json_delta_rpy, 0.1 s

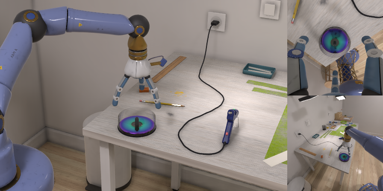R 554 244 876, 1 1 -100, -45 -90 -2, 142, tips 0 -82 147, 71 41 147, -71 41 147. Camera 118 -1111 1614, 28 84 -46, 95 -32 0

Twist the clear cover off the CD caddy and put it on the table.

{"arm": {"position": {"x": -2.5, "y": 0.3, "z": -15.0}}}
